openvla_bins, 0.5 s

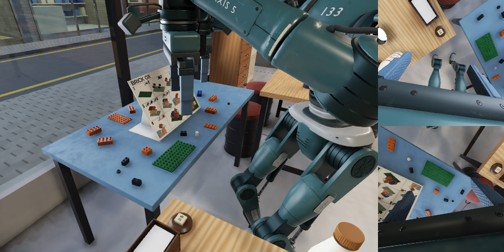R 34 -177 729, 0 86 50, 21 49 -85, 110. L -17 -60 434, 0 86 50, -21 -49 85, 110. Base. Camera 575, 0 -86 -50

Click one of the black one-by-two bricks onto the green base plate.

128 128 128 128 128 128 255 128 128 128 128 128 128 255 221 104 178
